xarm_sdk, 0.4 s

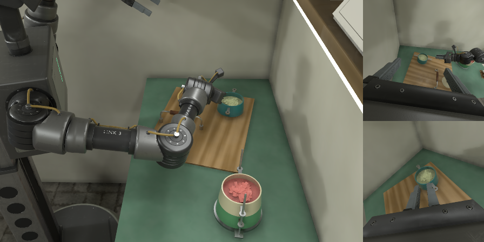R 705 22 168, 62 56 -56, 61 -79 -12, 18. L 509 292 437, 76 -40 -51, -46 -89 1, 110. Base. Camera 280 -1035 947, 19 75 -63, 97 -26 -1
right.set_servo_cartesian([704.6, 22.4, 168.1, -168.3, -55.2, 27.9])
right.set_gripper_position(140)
left.set_servo_cartesian([509.0, 292.4, 436.5, 179.4, -59.5, -26.9])
left.set_gripper_position(850)
base.move(0.0, 0.0, 0.0)

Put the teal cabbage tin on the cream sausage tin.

right.set_servo_cartesian([737.0, 108.1, 149.6, -168.4, -55.3, 26.0])
left.set_servo_cartesian([509.0, 292.3, 436.4, 179.3, -59.6, -26.9])
base.move(0.1, 0.0, 0.0)
